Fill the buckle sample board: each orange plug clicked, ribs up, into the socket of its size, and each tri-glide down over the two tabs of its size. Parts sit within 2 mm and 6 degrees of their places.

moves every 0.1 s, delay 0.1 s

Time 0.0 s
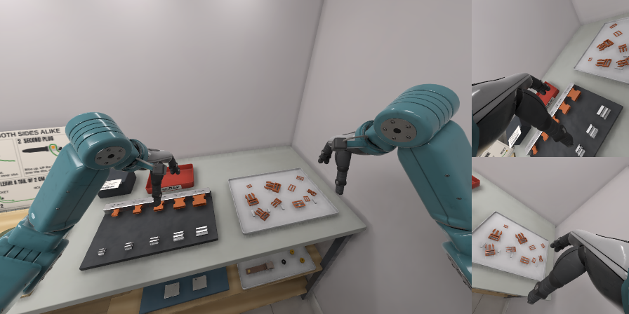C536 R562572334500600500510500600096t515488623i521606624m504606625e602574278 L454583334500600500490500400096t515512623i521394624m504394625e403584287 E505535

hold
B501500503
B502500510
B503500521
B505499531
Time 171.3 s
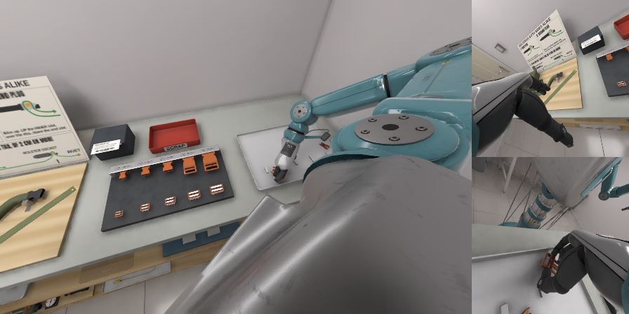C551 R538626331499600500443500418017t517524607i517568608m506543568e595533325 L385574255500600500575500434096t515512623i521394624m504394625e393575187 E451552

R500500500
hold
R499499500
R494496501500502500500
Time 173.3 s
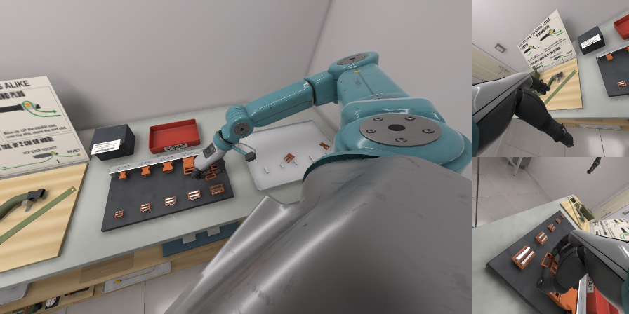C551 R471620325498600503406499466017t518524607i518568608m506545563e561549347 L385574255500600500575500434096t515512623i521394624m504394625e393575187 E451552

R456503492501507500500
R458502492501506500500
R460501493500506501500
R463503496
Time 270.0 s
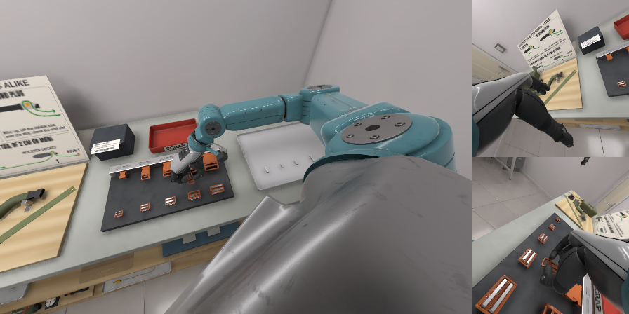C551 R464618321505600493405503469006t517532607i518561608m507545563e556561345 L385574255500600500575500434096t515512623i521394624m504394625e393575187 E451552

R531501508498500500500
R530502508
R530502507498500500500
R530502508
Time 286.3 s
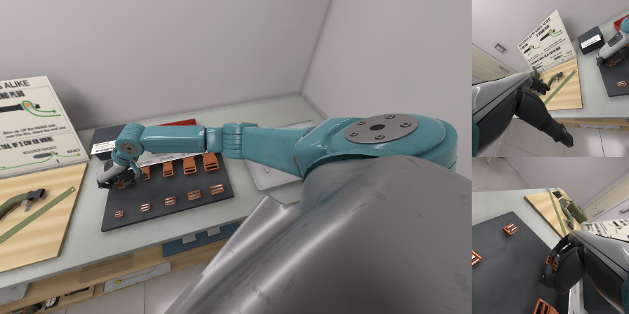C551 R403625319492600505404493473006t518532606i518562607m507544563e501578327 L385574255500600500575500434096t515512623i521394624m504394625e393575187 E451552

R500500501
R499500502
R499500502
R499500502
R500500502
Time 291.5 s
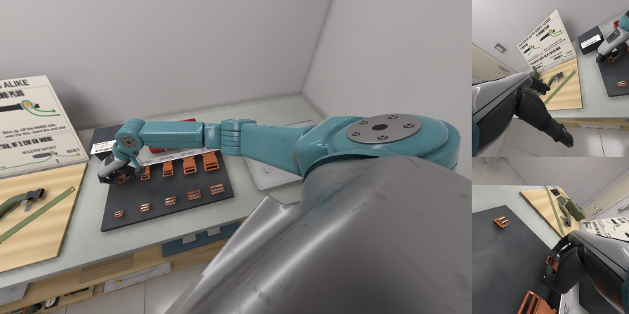C551 R402625324492600505404493473007t517532606i518563609m507545563e500576328 L385573255500600500575500434096t515512623i521394624m504394625e393575187 E451552

Rt499497500i500502499
Rt500497501i500502500
Rt500493501i499506499m500499504
Rt500495500m500500506
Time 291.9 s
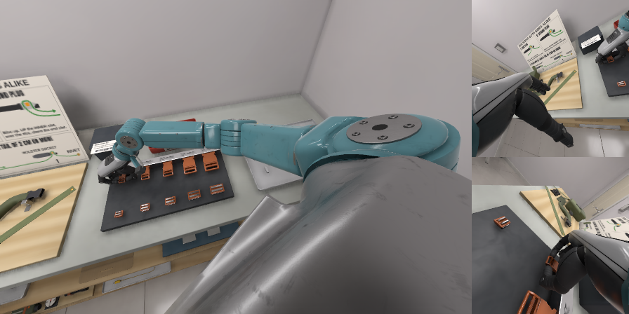C551 R402625324492600505404494473013t516528607i518566608m507545564e500576328 L385573255500600500575500434096t515512623i521394624m504394625e393575187 E451552

Rm500500506
Rt500499499i499501500m500500506
R500499500m500499505
R501496500t501500500m500499504
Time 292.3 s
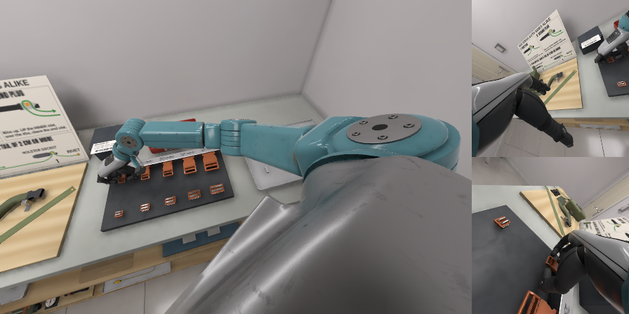C551 R402625324492600505404493473018t516524606i517570608m507544572e500576328 L385573255500600500575500434096t515512623i521394624m504394625e393575187 E451552

R501492499
R501488498
R501484496
R501483493
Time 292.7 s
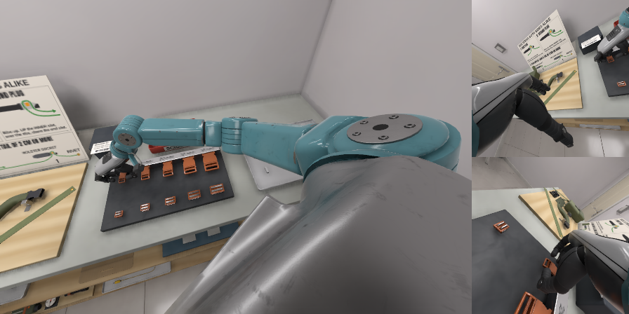C551 R403620323492600505404493473018t517524606i517570608m507544574e500574329 L385573255500600500575500434096t515512623i521394624m504394625e393575187 E451552

R504484491
R507487491
R510491492
R512494491
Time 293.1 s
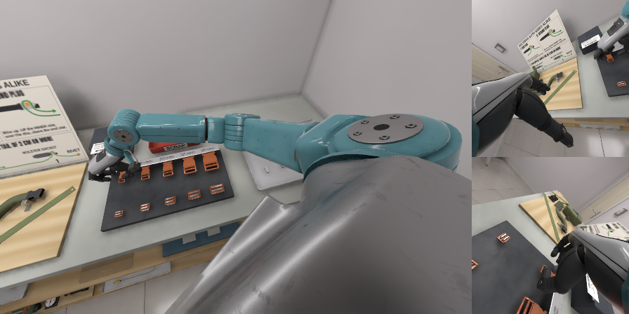C551 R405614319492600505404493473018t517524606i517570608m507544574e503574331 L385573255500600500575500434096t515512623i521394624m504394625e393575187 E451552

R511495492
R509497493
R506499496
hold
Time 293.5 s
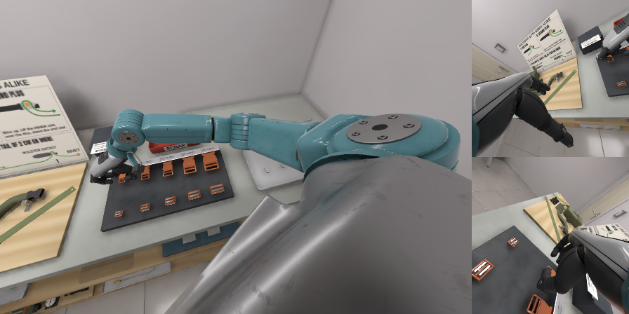C551 R409612316492600505404493473018t517524606i517570608m507544574e506575333 L385573255500600500575500434096t515512623i521394624m504394625e393575187 E451552

hold
R501500499
R505498499
R511496500
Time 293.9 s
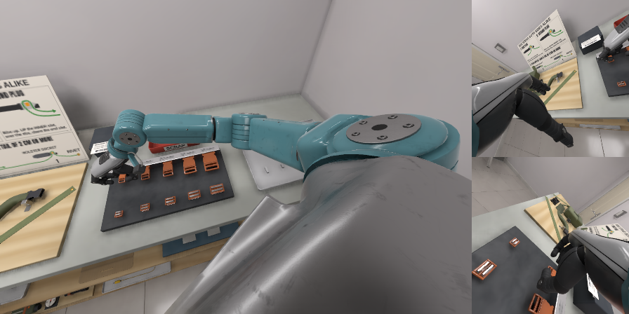C551 R410612316492600505404493473018t517524606i517570608m507544574e507575333 L385573255500600500575500434096t515512623i521394624m504394625e393575187 E451552

R518494501
R525493502
R531492504
R534491504
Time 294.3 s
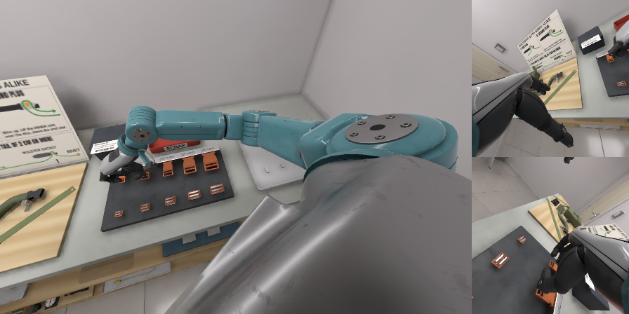C551 R421609317492600505404493473018t517524606i517570608m507544574e516575337 L385573255500600500575500434096t515512623i521394624m504394625e393575187 E451552

R535491503499500499500
R535493502498500498500e531492511
R535494504498500497500
R536494505498499497500
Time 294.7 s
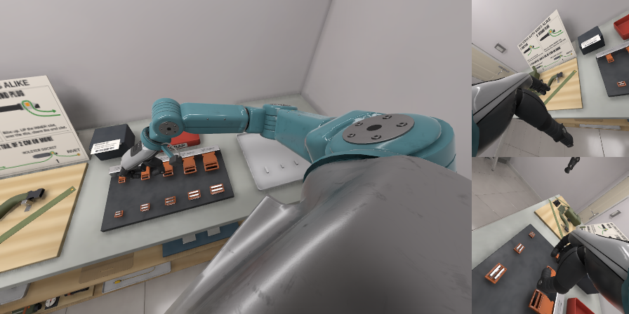C551 R436606318493600503404495473018t517524606i517570608m507544574e530573342 L385573255500600500575500434096t515512623i521394624m504394625e393575187 E451552

R536495505498499497500
R536497504498499497500
R533498503498500497500
R529498502499500497500
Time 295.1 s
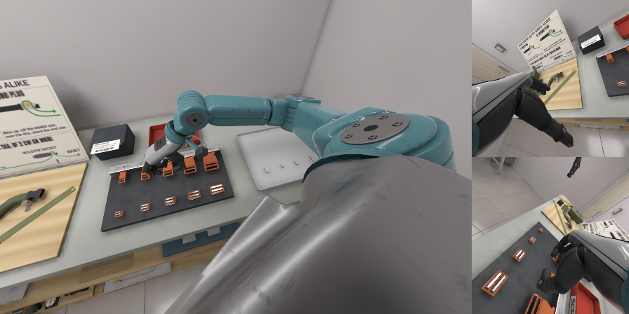C551 R451604320497600501404497473018t517524606i517570608m507544574e544569344 L385574255500600500575500434096t515512623i521394624m504394625e393575187 E451552

R522499502499500498500
R515500502499500498500
R507500502
hold
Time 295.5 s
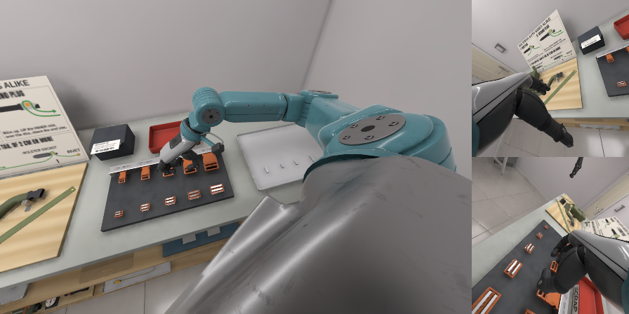C551 R458604320499600500404499473018t517524606i517570608m507544574e551566344 L385574255500600500575500434096t515512623i521394624m504394625e393575187 E451552

hold
R505498502t500497500i500503500
R513495503500502500500t498492501i499508500
R521491505500504500500t497487507i498513507
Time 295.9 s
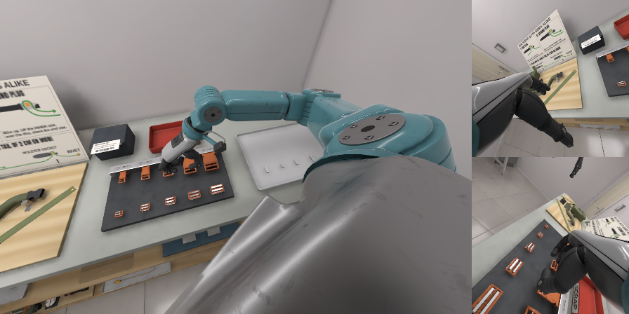C551 R461603321500600500404500474022t517521607i517573608m507544574e554564344 L385574255500600500575500434096t515512623i521394624m504394625e393575187 E451552

R527489507500505500500t498486514i498516516
R533489508500505500500t499484516i499514516
R538488508500506500500t501488511
R540487508499507500500t502494505i501505503
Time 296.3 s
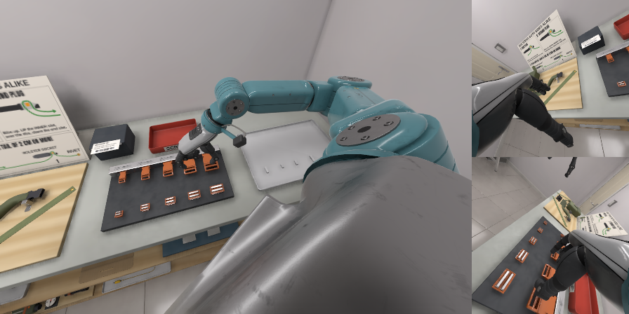C551 R475598324499600500402499482050t515502623i515591625m507544574e569553342 L385574255500600500575500434096t515512623i521394624m504394625e393575187 E451552

R540486507499507500500t501498501
R540485508500506500500t500499500
R539485510500506499500
R536487509500506499500
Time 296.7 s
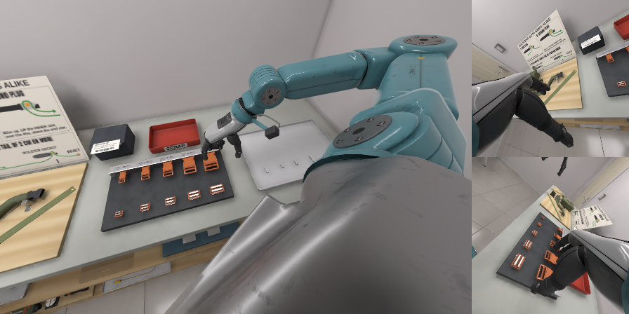C551 R492592328499600500400499491054t516500625i515594626m507544574e587529333 L385574255500600500575500434096t515512623i521394624m504394625e393575187 E451552

R531488507500505500500
R523491505500504500500
R515495504499503499500
R507498503
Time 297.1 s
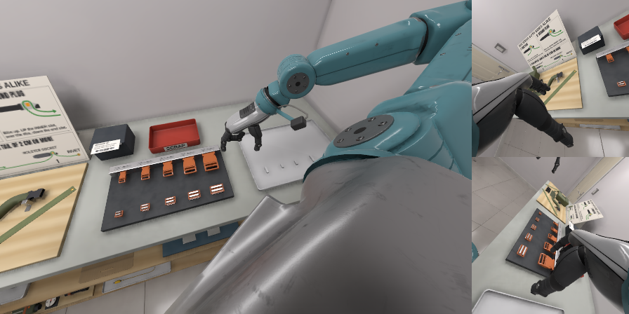C551 R502588330499600500400499498054t515500624i515594626m507544574e593515323 L385574255500600500575500434096t515512623i521394624m504394625e393575187 E451552

R503500501
R501501500500500500500
hold
hold
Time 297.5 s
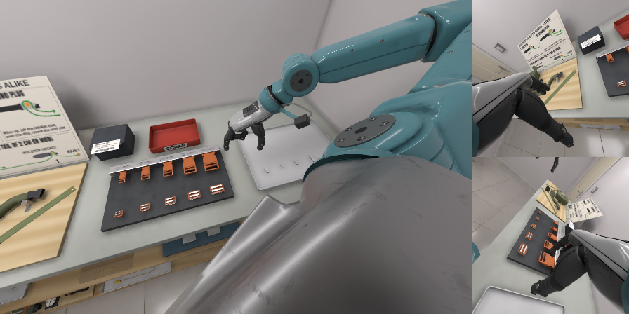C551 R503588330499600500400499498054t515500624i515594626m507544574e594514322 L385574255500600500575500434096t515512623i521394624m504394625e393575187 E451552

hold
hold
hold
hold
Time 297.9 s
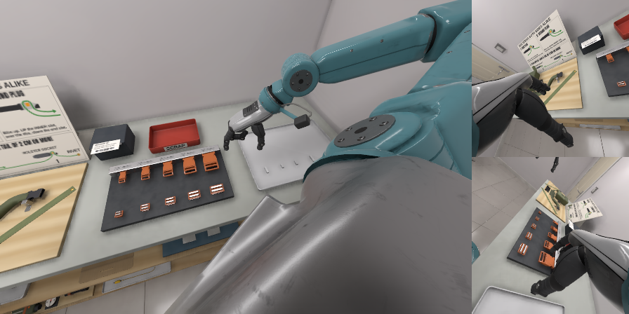C551 R503588330499600500400499498054t515500624i515594626m507544574e594514322 L385574255500600500575500434096t515512623i521394624m504394625e393575187 E451552

hold
hold
hold
hold
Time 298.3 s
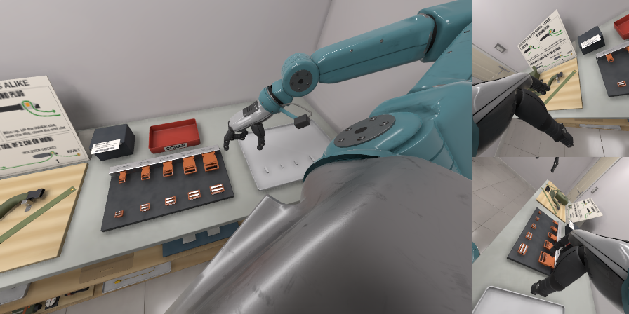C551 R503588330499600500400499498054t515500624i515594626m507544574e594514322 L385574255500600500575500434096t515512623i521394624m504394625e393575187 E451552

done
